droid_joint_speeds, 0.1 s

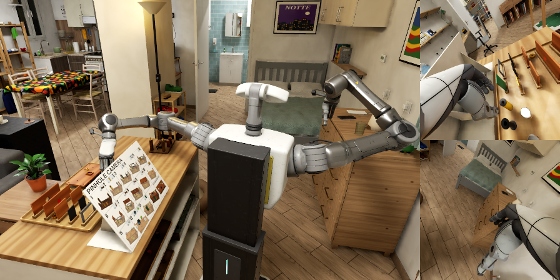R joints 76 71 -30 111 -102 102 -129, 546 -237 327, 0 0 -100, 100 0 0, 104, tips 9 -10 133, 25 112 135, 7 113 135, -11 113 131. L joints 57 68 120 97 -117 -80 62, -128 651 146, 0 0 -100, 82 57 0, 40, tips 14 -22 134, 26 -78 135, 6 -78 135, -11 -43 71. Torso joints 696. Base. Camera -877 -262 808, 81 40 -42, 44 -90 0

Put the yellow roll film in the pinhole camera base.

[0.00, 0.00, 0.00, 0.00, 0.00, 0.00, 0.00, 0.00, 0.000, 0.000, 0.000, 0.000, 0.000, 0.000, 0.000, 0.000, 0.000, 0.000, 0.000, 0.000, -0.15, -0.10, 0.34, -0.03, 0.12, 0.15, 0.16, 0.79, 0.008, -0.136, -0.037, -0.010, 0.072, -0.017, 0.000, 0.071, -0.017, 0.000, -0.012, -0.023, 0.000, 0.000, 0.000, 0.00]
